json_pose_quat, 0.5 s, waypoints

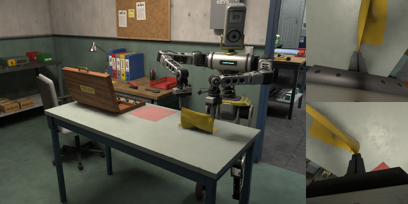R 462 -190 139, 0 0 -100, 72 -69 0, 2. L 503 21 127, 0 0 -100, -98 17 0, 2. Base. Camera 1953 413 680, -84 -45 -30, -47 88 -1
{"right": {"position": [0.462, -0.190, 0.139], "rotation": [0.001, 0.920, 0.392, 0.000], "gripper": 0.002}, "left": {"position": [0.503, 0.021, 0.127], "rotation": [0.002, 0.643, -0.766, -0.001], "gripper": 0.002}, "base": [0.000, 0.000, 0.000]}

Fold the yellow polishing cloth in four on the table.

{"right": {"position": [0.478, -0.193, 0.127], "rotation": [0.003, 0.920, 0.391, 0.000], "gripper": 0.001}, "left": {"position": [0.520, 0.019, 0.116], "rotation": [0.000, 0.643, -0.766, 0.000], "gripper": 0.000}}
